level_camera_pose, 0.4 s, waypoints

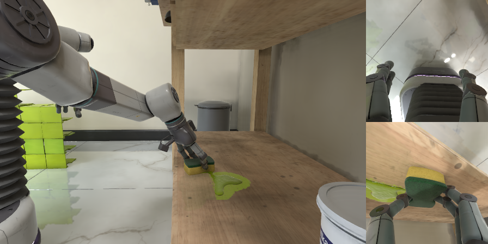R 46 251 656, 42 87 27, -55 0 84, 42, tips 0 -36 146, 12 25 147, -12 21 147. L -389 100 735, 0 100 0, 73 0 -68, 126, tips 0 75 145, 12 -74 147, -12 -74 147. Camera 278, 0 18 98, 100 0 0
R511563414542587527445500584042t500500500i500500500m500500500 L403525434500600500573500432126t500500500i500500500m500500500

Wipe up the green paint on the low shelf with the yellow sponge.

R515563398542587528444500583021t500513498i500489497m500491498
